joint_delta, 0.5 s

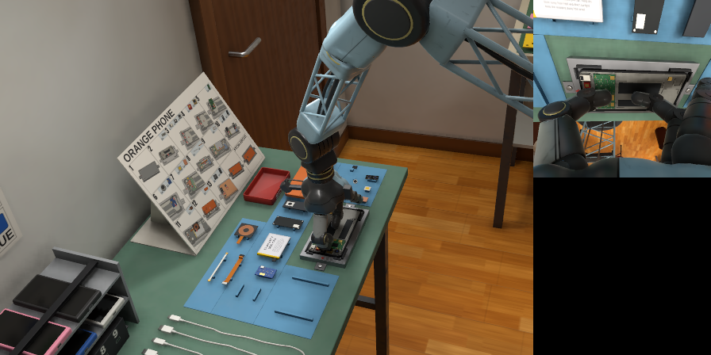R joints 1 55 -20 100 23 32 59, 688 -195 24, -7 -6 -100, -3 -100 6, 30, tips 0 -28 157, 30 122 160, 0 25 161, -30 120 161. Torso joints 606. Camera 310 882 1034, 36 -73 -59, -93 -36 -12

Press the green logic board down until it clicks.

R497505497497499499503499t500500500i500503498m500500500r500505496
